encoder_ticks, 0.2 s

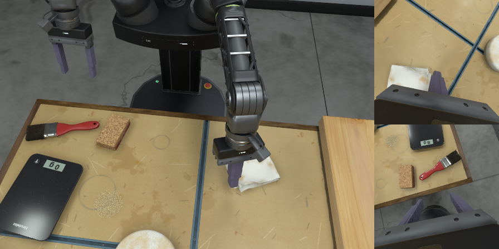R joints -30 1 -24 120 -29 49 24, 477 -219 1018, 26 -2 -97, -5 -100 0, 80. L joints -13 62 -43 42 19 63 8, 750 267 947, 28 3 -96, 34 -94 7, 0. Torso joints 551. Camera 1075 187 1679, -55 -7 -83, -12 99 0
1701,2062,1780,3408,1720,2611,2326,80,1900,2759,1563,2530,2263,2770,2142,0,551

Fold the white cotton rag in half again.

1701,2061,1780,3408,1720,2611,2326,80,1896,2744,1566,2562,2270,2746,2086,14,551
